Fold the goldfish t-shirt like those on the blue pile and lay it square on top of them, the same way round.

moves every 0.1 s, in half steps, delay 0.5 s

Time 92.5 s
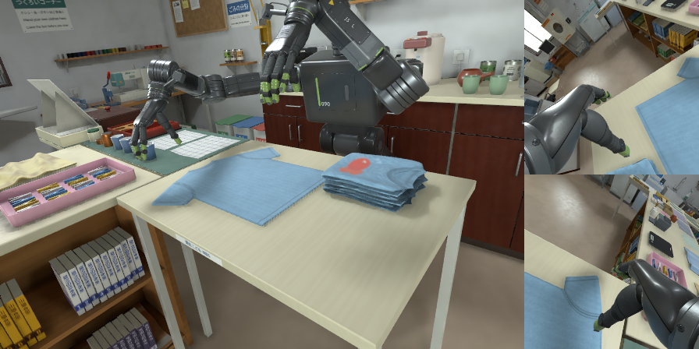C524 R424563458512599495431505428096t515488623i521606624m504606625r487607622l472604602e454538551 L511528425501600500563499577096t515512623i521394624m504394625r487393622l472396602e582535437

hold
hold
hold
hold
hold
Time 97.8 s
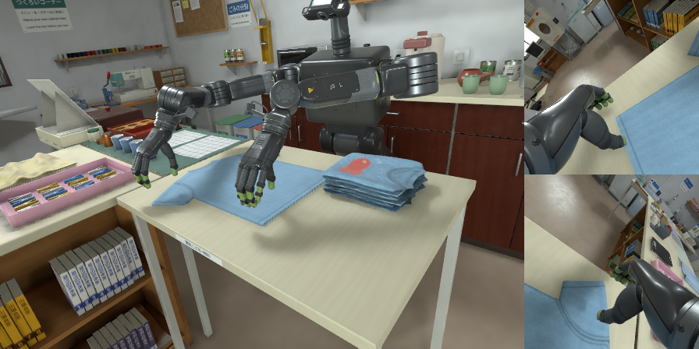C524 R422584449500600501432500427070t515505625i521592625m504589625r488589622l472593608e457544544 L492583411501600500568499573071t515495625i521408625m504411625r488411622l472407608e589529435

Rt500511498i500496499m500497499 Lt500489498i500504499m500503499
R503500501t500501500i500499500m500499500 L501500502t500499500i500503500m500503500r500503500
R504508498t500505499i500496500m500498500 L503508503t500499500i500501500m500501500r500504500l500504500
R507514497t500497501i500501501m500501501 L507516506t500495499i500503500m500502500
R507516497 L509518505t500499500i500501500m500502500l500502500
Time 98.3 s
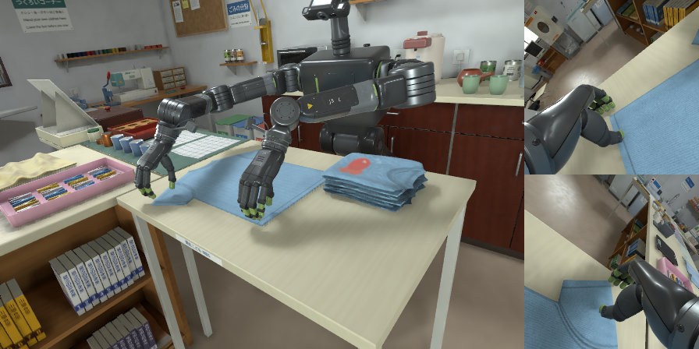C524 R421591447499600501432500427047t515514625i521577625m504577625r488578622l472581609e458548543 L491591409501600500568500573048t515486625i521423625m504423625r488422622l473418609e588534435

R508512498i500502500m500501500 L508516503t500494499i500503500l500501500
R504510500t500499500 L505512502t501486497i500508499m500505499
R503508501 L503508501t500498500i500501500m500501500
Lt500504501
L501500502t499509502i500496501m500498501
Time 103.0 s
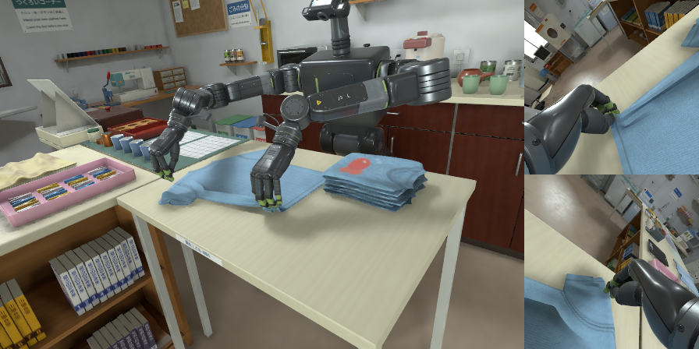C524 R428584453495600496432493427000t513558618i522549625m503548625r488547622l473549609e453547553 L496590415496600495567506574000t515447619i524444626m503445625r488451622l472449609e595533433

R503498501t506514492i499485493m502494496
Rt505507497i499489496m502496498
Rt505509495i499488495
hold
Rt504503498i498490495m502497498
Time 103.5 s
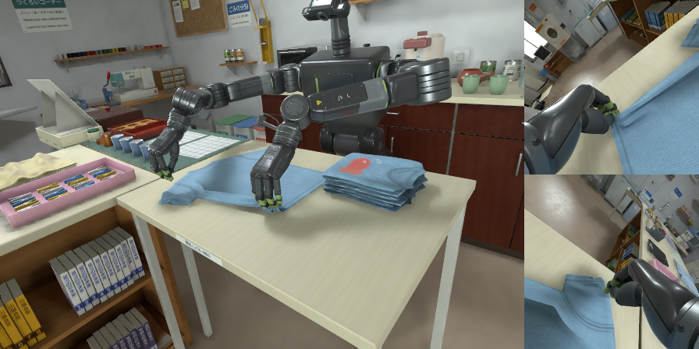C524 R428584453495600496432493427000t513558618i521549625m503548625r488551622l472553609e453547553 L496590415496600495567506574000t515447619i524444626m503445625r488451622l472449609e595533433

Rt504507497i498489495m502496498
Rt504512493i498486493m501494496
Rt505520488i498482491m501492495
Rt505516491i498484493m501493496
Rt506515491i500484492
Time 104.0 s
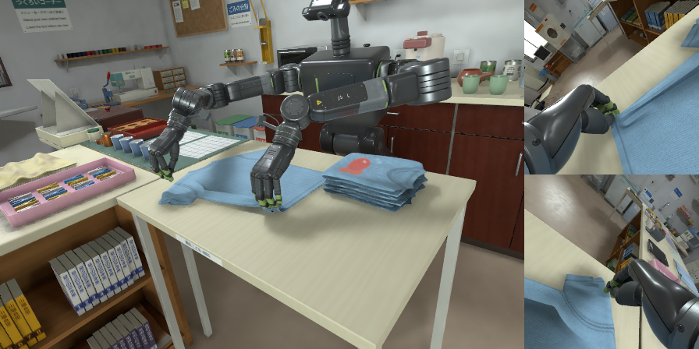C524 R428584453495600496432493427000t513558618i522549625m503548625r488551622l472553609e453547553 L496590415496600495567506574000t515447619i524444626m503445625r488451622l472449609e595533433

Rt505512494i499486494m502494497
Rt505510495i499487494
Rt505512493i498486494
Rt503510494i497487494
hold
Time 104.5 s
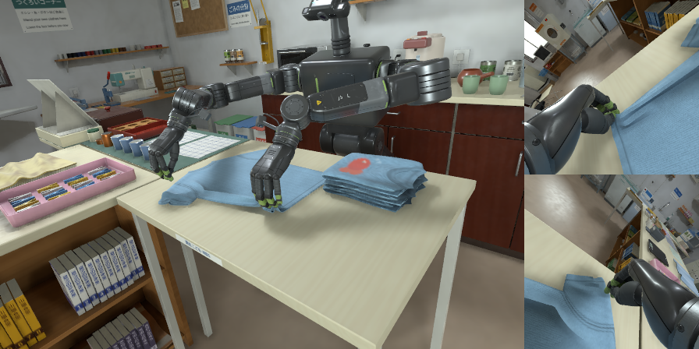C524 R428584453495600496432493427000t513559618i520550625m503549624r488551622l472553609e453547553 L496590415496600495567506574000t515447619i524444626m503445625r488451622l472449609e595533433

hold
Rt503513493i497486494
Rt504513492i497486493m500494496
Rt504512493
Rt505509495i500487494m501495497
Rt506514492i500485493m502494497
Rt506515491i499485493m502493497
Rt505516490i498484492m501493496
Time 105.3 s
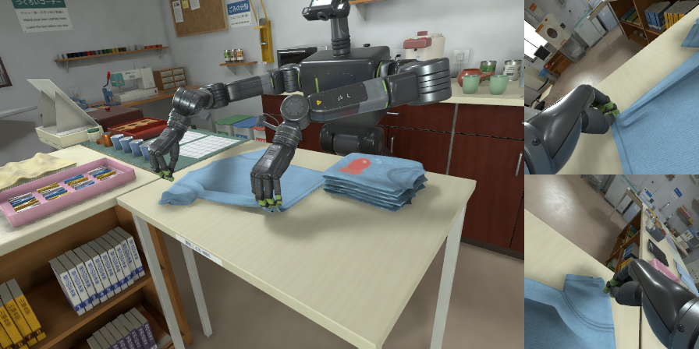C524 R428584453495600496432493427000t514558619i522549625m504549625r488551622l472553609e453547553 L496590415496600495567506574000t515447619i524444626m503445625r488451622l472449609e595533433

Rt505515491i498485493m501493496
Rt504513493i497487494m501494497
hold
Rt504511493i497489494m501495497
Rt503507496i496492496m501496497
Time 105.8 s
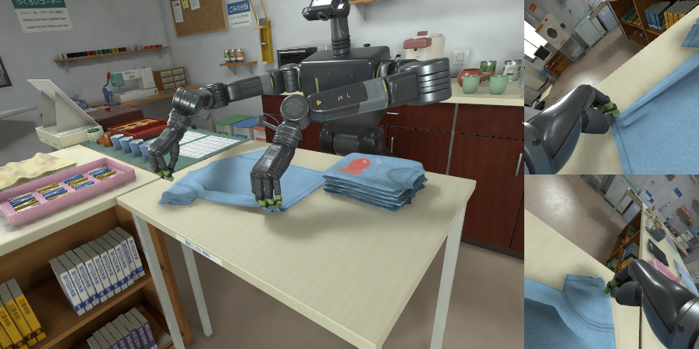C524 R428584453495600496432493427000t514558618i522548624m504548625r488551622l472553609e453547553 L496590415496600495567506574000t515447619i524444626m503445625r488451622l472449609e595533433

Rt503508495i496491496
Rt505517489i498484492m501493496
Rt505519488m501492496
Rt506518489
Rt506516490m501493496
Rt505514492i498486494
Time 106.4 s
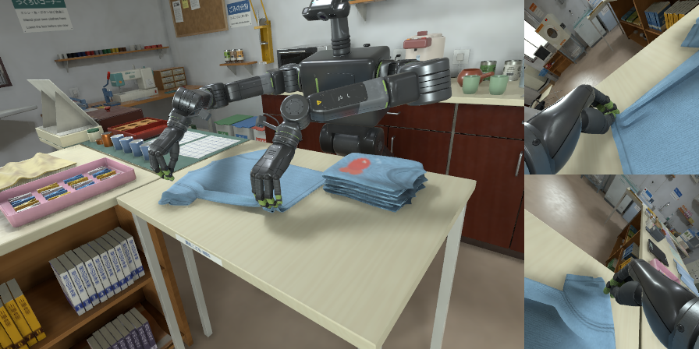C524 R428584453495600496432493427000t514559618i521547624m504548624r488551622l472553609e453547553 L496590415496600495567506574000t515447619i524444626m503445625r488451622l472449609e595533433

Rt505513493i498487494m501494497
Rt505510494i498488494m502495497
Rt504504498i497492496m502497499
Rt503506496m501496498
Rt504514492i496488494m501494497
Rt505514492
R501500497t504503497i499494497m501500498r500504500l499504500
R498502492502500499500t502492503i498499499m500501500r500502500l500502500
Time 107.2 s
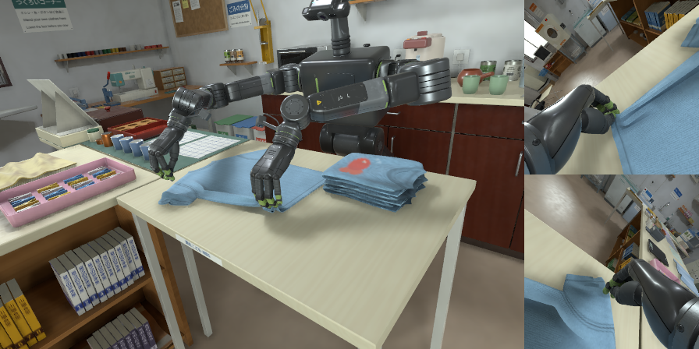C524 R428584453495600496432493427000t514559618i523546624m503548624r488551622l472553609e453547553 L496590415496600495567506574000t515447619i524444626m503445625r488451622l472449609e595533433

R498510486t501476506i499510501m500509501r500508500l500506500
R499514483501500497500t501472507i500516502m500512502r500508499l500510500
R499518487t502469507i501519503m500518502r500512500l500516500
R500518491502500499500t501462509i501527504m500522503r500514500l500517500
R500520496502500499500t501461509i501532504m500526503r500516501l501516500
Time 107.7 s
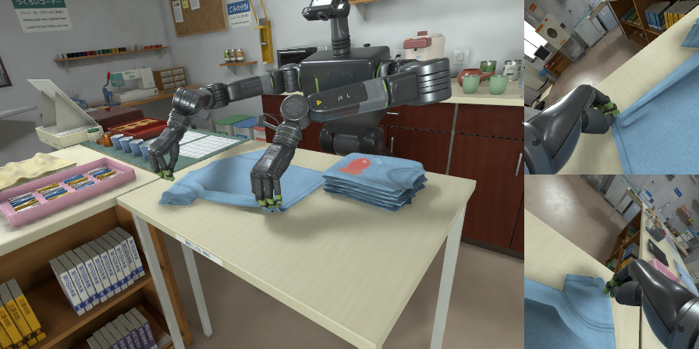C524 R428584453495600496432493427000t515560618i523547624m504549624r488552622l472553609e453547552 L496590415496600495567506574000t515447619i524444626m503445625r488451622l472449609e595533433

R500520496t501461510i500531505r500512500l500514500
R499520498t501478501i499516500m500513500r500511500l500508500
R502518499500500500500t500489500m500506500l500504499
R503516501
R503514501
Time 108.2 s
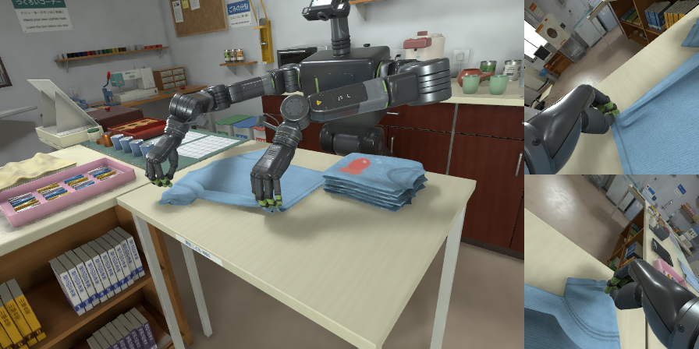C524 R427588449497600497432496427000t514556615i521548621m503557623r488565622l472570610e455548548 L496590415496600495567506574000t515447619i524444626m503445625r488451622l472449609e595533433

R501512502
R501508502
R502504504
hold
hold
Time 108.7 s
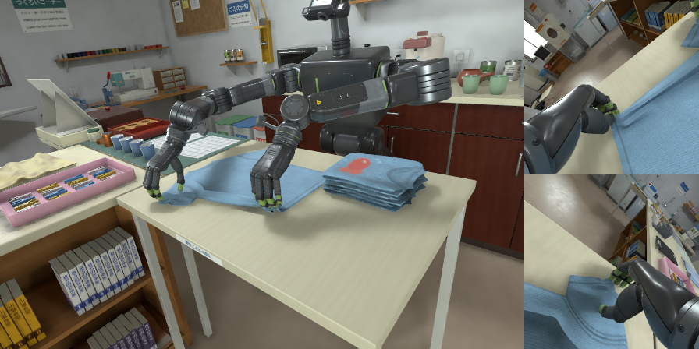C524 R427594448497600498432497427053t515513624i521581625m504581625r488581622l472583609e456551547 L496590415496600495567506574000t515447619i524444626m503445625r488451622l472449609e595533433

R501504502
hold
hold
hold
hold
hold
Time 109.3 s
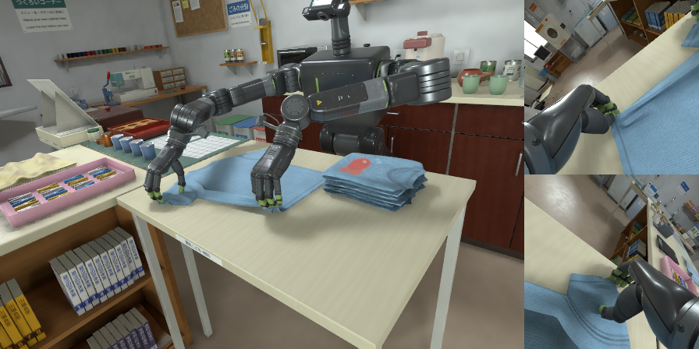C524 R427595448497600498432497427054t515512624i521582625m504581625r488581622l472584609e456552547 L496590415496600495567506574000t515447619i524444626m503445625r488451622l472449609e595533433

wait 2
Rt501502500i500498500m500498500r500498500l500498500
R502504504t501506500i499497500m500499500r500494500l500494500
Rt501513499i499494500m500497500
R502504504t501519497i499491499m500496499
Rt501518497i500492499m500495499r500497500l500497500
Rt501513498i500493499m500494499r500496500l500496500
R502502504t500503500i500497500m500496500r500495500l500495500
Rt499498501r500495500l500495500
Rt499496502m500498501r500495500l500495500
Rt499495502
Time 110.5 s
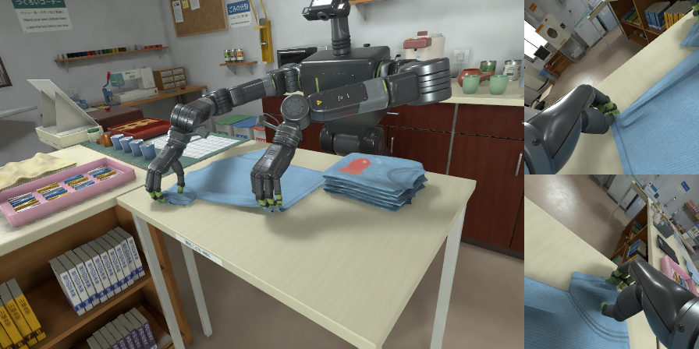C524 R427595449497600498432497427040t515522623i521576625m504578625r488576622l472578609e456552547 L496590415496600495567506574000t515447619i524444626m503445625r488451622l472449609e595533433

Rt499495502i500500501
Rt499493501i500501501m500501500r500502500l500502500
Rt499491501i501503500r500505500l500505500
Rt499490501i501503500m500502500r500506500l500506500
Rt499491501
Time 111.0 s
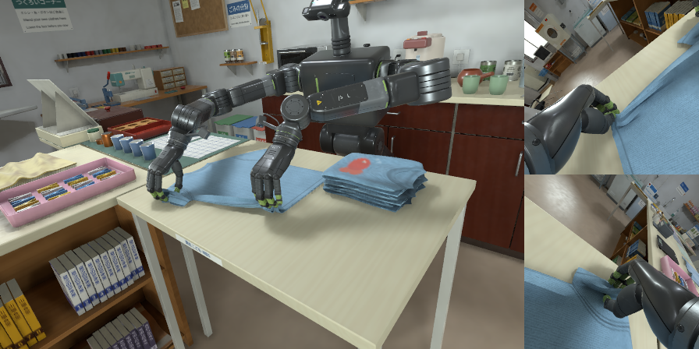C524 R427596449497600498432496427024t516532622i520570624m504572625r488569622l472571609e456552547 L496590415496600495567506574000t515447619i524444626m503445625r488451622l472449609e595533433

R503504503t499491501
Rt500497501r500497500l500497500
Rt500505500i500498500m500498500r500495500l500495500
Rt501512498i499494499m500497499
Rt501516497i499492499m500496499
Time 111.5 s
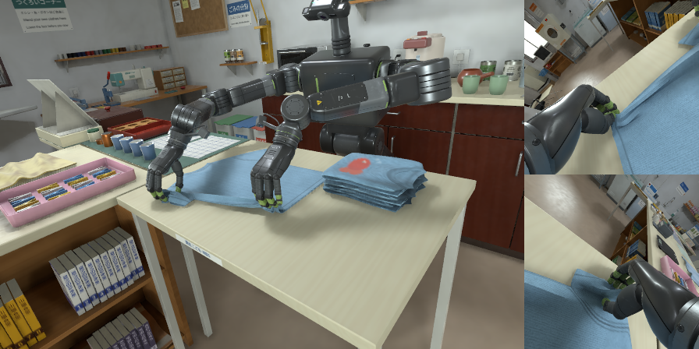C524 R427595449497600498432496427032t515526623i521572625m504573625r488573622l472575609e456552547 L496590415496600495567506574000t515447619i524444626m503445625r488451622l472449609e595533433

Rt501514497i499493499m500496499r500498500l501498500 L500498500
R502502504t501509498i500495499m500496500r500497500l501497500
Rt500505499i500495499m500496500r500496500l500496500
Rt500501500i500497500r500496500l500496500
Rt499497501i500499500r500497500l500497500
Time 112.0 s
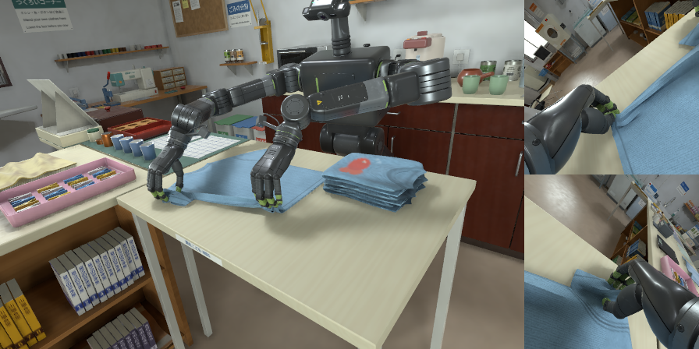C524 R427596449497600498432497427025t515530623i521569625m504571625r488569622l472571609e456552547 L497590415496600495567506574000t515447619i524444626m503445625r488451622l472449609e595533433

Rt500501500i500498500m500498500r500497500l500497500
hold
R504500505t500505499i500496500m500497500
Rt500506498i500496499r500499500l500499500
R504502505t500506498i500496499m500497499r500498500l500498500
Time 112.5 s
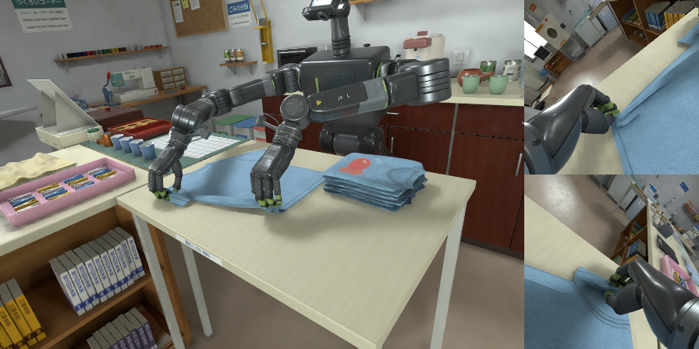C524 R427596449497600498432496427009t516540621i520563624m504566624r488564622l472566609e456552548 L496590415496600495568506574000t515447619i524444626m503445625r488451622l472449609e595533433

Ri500496499m500497499
Rt500505499r500498500l500498500
R502502504
Ri500496499r500499500
R504502505t500505498i500495499m500498500r500498500l500499500
hold
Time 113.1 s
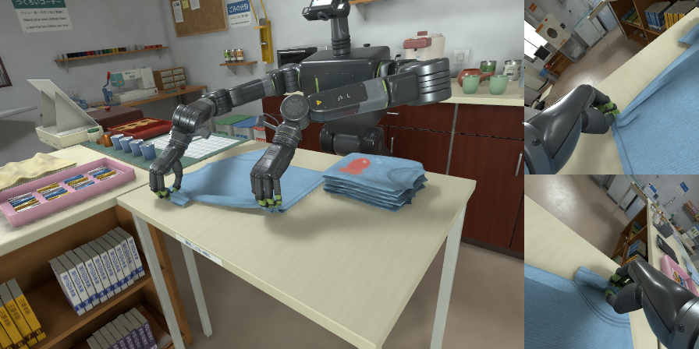C524 R428596449497600498432496427003t516543620i520560623m504562624r488561622l472563609e456552548 L496590414496600495567506574000t515447619i524444626m503445625r488451622l472449609e595533433

Rt500505498
Rt500506498i500494499l500499500
hold
Rm500498500r500499500
Rt500507498i500494498l501499500
Rm500497500
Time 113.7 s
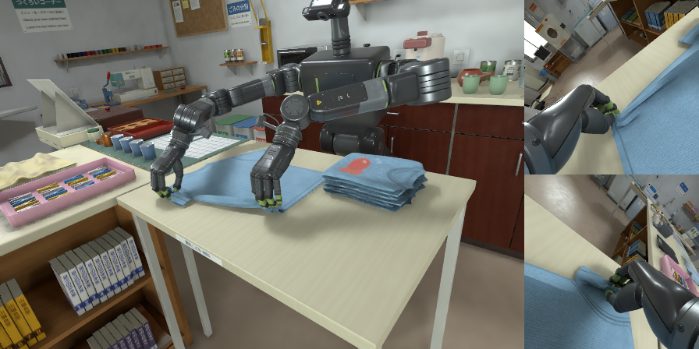C524 R428596450497600497432496427001t516544621i521560624m504560624r488558622l472561609e456552549 L496590414496600495567506574000t515447619i524444626m503445625r488451622l472449609e595533433

Ri500493498r500499500l500498500
Rt500508497
Rm501497499r500498500
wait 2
Ri499492498m500497499
hold
Rt500509497l500499500
Rm500497499
R502502504
R500494504500498500500t501510496i500492497r500499500l501499500 L503496501498500501500
R500480504i500491497m500496498 L503494501496500502500
R502462505499496503500 L503492503497498503500
R510448507495494504500m500496499e493476510 L503488503497498503500
R511446510494496505500 L506488504495498504500
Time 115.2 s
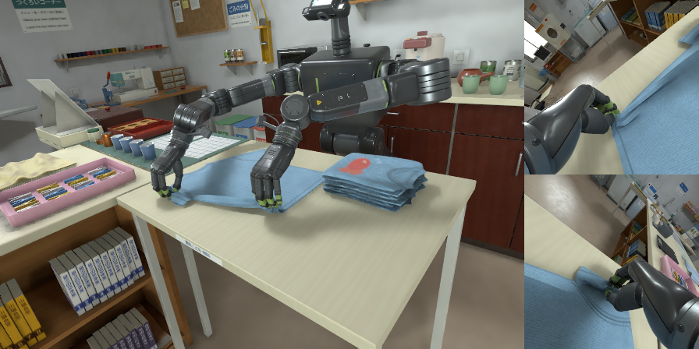C524 R428596449497600497432496427000t516544622i520559625m504558625r488555622l472557609e456552549 L496590414496600495567506574000t515447619i524444626m503445625r488451622l472449609e595533433

R513450514494498505500 L508488503495496504500
R517454519495498504500 L508492503497496503500
R522456525495500504500r500499500 L506490504496498502500
R527462530494500505500 L505490506495498502500
R528468531492500506500 L506490508495498504500
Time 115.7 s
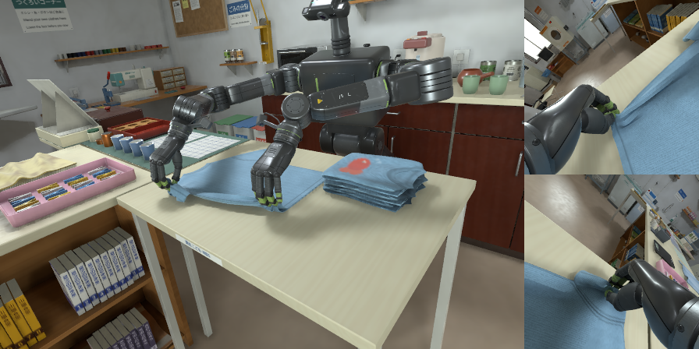C524 R429588450495600495435493425000t516544622i521559625m504558625r488554622l473556609e454550551 L496588415494600493567509574000t515447619i524444626m503445625r488451622l472449609e596532432

R529474535492500506500 L509490509495500504500
R530478537494500505500 L509490511495500504500
R533482538494500505500e492494535 L510490513495500504500
R534486535494500505500 L511492515497500503500e506492499
R529490531495500504500 L509492511497500503500
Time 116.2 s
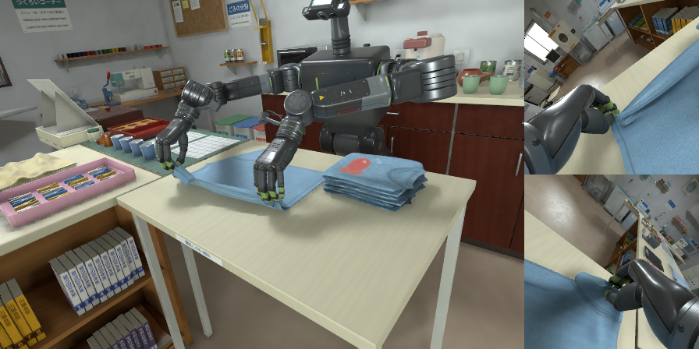C524 R434577456490599489436486425000t517544622i521559625m504557625r488554622l473556609e452546558 L498586415491599489564514575000t515447619i524444626m503445625r488451622l472449609e597531432

R522494523497500503500 L508494507
R512498512 L506496504
R504498505
hold
hold
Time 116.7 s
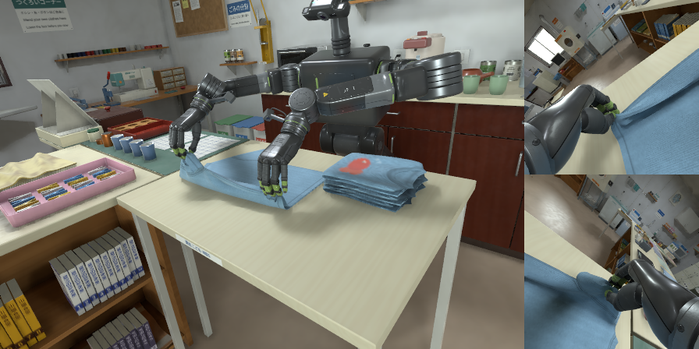C524 R441573465485597483436477426000t517544622i521560625m504557625r488553622l473556609e449546569 L500584418488598485564519575000t515447619i524444626m503445625r488451622l472449609e600531432

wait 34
R503498503 L501498502498500501500
R508500507498500501500 L504498505496500502500
R514504516497500503500 L509500509497500503500
R522508523495500504500 L515502513495500504500
R526512528494500505500 L516502515494500505500
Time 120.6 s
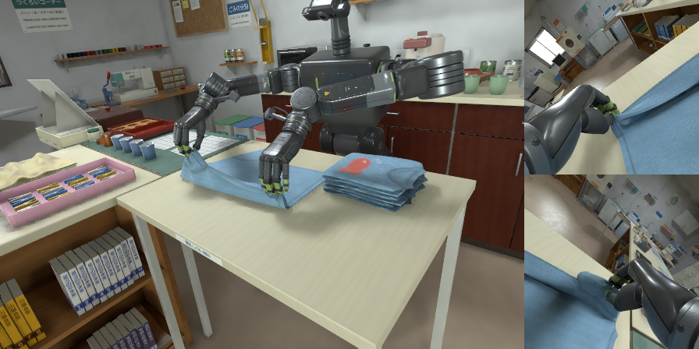C524 R443572467484597482437476426000t517544622i521560625m504558625r488553622l473556609e449546571 L500584419487598485564520575000t515447619i524444626m503445625r488451622l472449609e601530432

R526514528492500506500 L514504516494500505500
R525514526492500506500 L514504516494500505500
R522518525494500505500 L513506514492500506500
R520520524494500505500 L513508514492500506500
R519522522494500507500 L513510514494500505500
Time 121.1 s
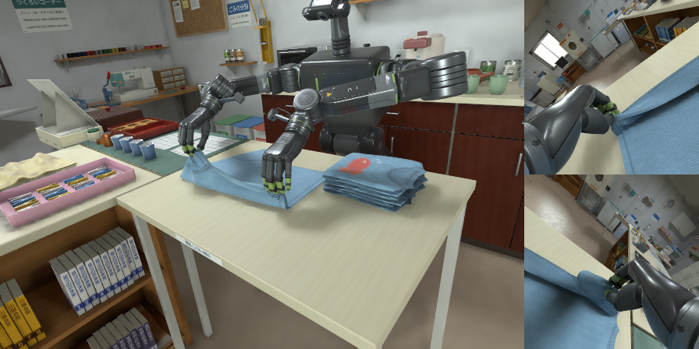C524 R446574471482596480437473427000t517544622i521560625m504558625r488553622l473556609e448547574 L502584421485597481563524574000t515447619i524444626m503445625r488451622l472449609e603531431

R516522521494500507500e500508520 L512510512494500507500
R517524519494500505500 L511510510494500507500
R516528517494500505500 L511514510494500505500e504510498
R513530514494500505500 L509514511494500505500e500508500
R510530513495500504500 L509512509494500505500
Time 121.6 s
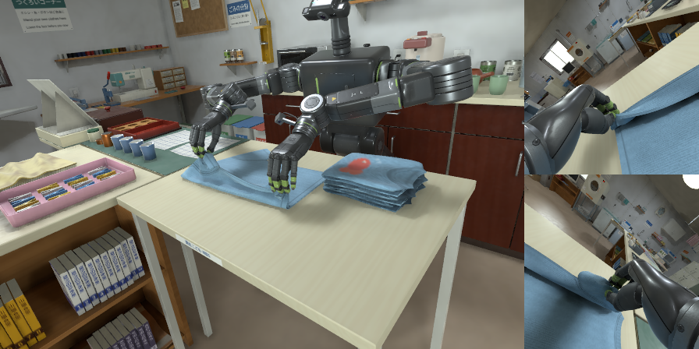C524 R452579477476593473439464429000t517544622i521560625m504558625r488553622l473556609e448551581 L505586424480595475562532572000t515447619i524444626m503445625r488451622l472449609e605533430

R509524509495500504500 L508510507495500504500
R508518507 L505508506497500503500
hold
L503500501498500501500
R503498501 L503498501
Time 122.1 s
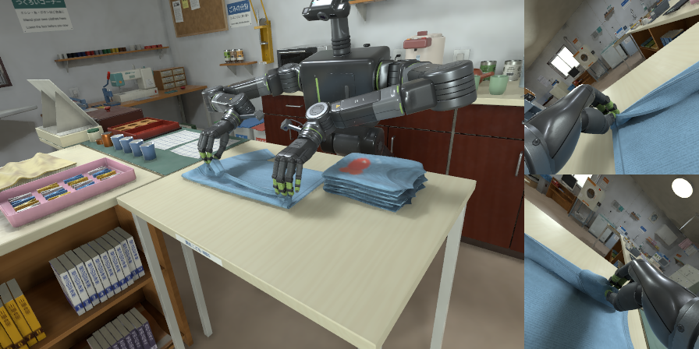C524 R455586481472590468441457432000t517544622i521560625m504558625r488553622l473556609e449555586 L507590426475592470560539570000t515447619i524444626m503445625r488451622l472449609e607536430

hold
hold
hold
hold
R499502498506500495500 L499500498508500494500
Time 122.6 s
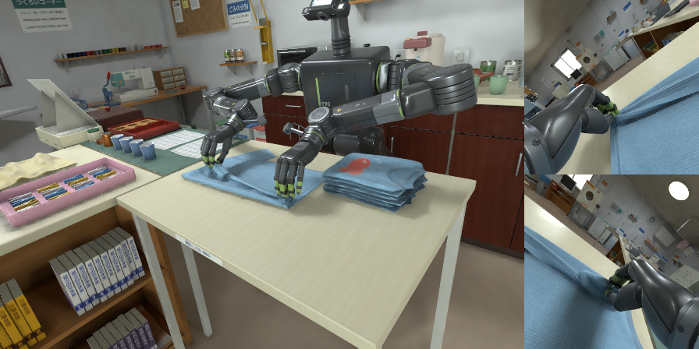C524 R456590482470589466442455432000t517544622i521560625m504558625r488553622l473556609e449557588 L508592427473591468559542569000t515446619i524445626m503445625r488451622l472449609e607538430

R499508498514500487500t500510496 L498502496514500487500t505478486
R503510503519500483500t500505498i500493498m500498499r500502500l500501500 L500504500518500485500t503487492i496516492m501508496r500497500l500497500
R510510508520500482500t499496501i500498500m500501500r500505500l500505501 L505506506519500485500t501503501i497507496m501503498r500494500l500495500
R517506512521500484500t499484502i500506500m500508500r500508499l499511501 L509506511519500485500t500521505i498494499m501493499r500490500l500487500
R518504516523500483500t498489502i500501500m500503500r500506500l500506500 L510504517520500482500t500518506i498499500m501498500r500494500l500494500e488482503
R521500521522500481500t499487501i500507500m500507500r500509500l500507500 L512500521520500482500t502526506i498493500m501494500r500491500l499492500e486480504
R522496525520500482500t500496500i500502500m500502500r500504500l500502500 L511496524519500485500t501519502i499489500m500491500r500489500l500492500e493480503
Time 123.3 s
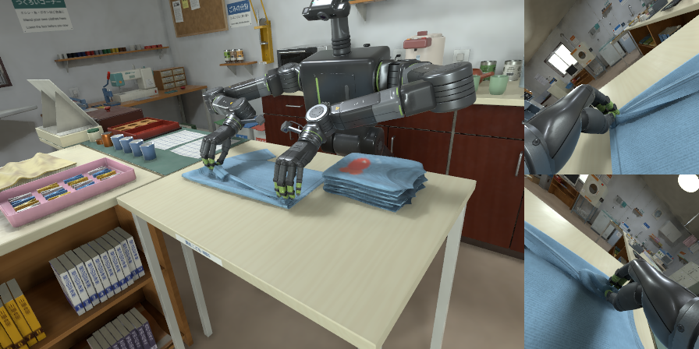C524 R456592482476593473439463430000t517544622i521560625m504558625r488553622l473556609e449557587 L507592427479594474561534571000t515446619i524445626m503445625r488451622l472449609e607537430

R525494526521500484500t500493500i500507500m500507500r500508500l500508500 L511494524518500485500t500516500i500486500m500486500r500489500l499486500
R525492521519500485500t500490500i500511500m500511500r500511500l500511500 L509494524518500485500t500508500m500490500r500490500l500490500
R525494521516500486500t500490500r500511500l500511500 L510496526516500486500r500493500l501493500
R524494524511500491500i500507500m500507500 L512496525511500491500
R526496528508498494500r500503500 L512496527508500494500
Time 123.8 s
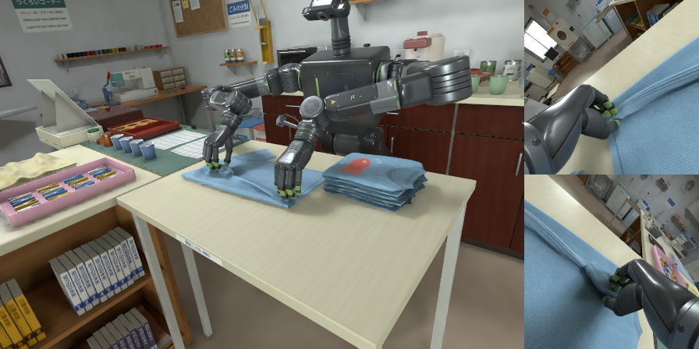C524 R461594487492599492435488425019t515529624i521564625m504564625r488564622l472566609e449554584 L510594432494599492565510576014t515468625i521440625m504439625r488440622l471438609e605533431

R527496530505500496500 L513496529505500496500
R527496530e500492513 L514496531
R527498530 L516498530
R524496529 L517494527
R523490527 L516488526
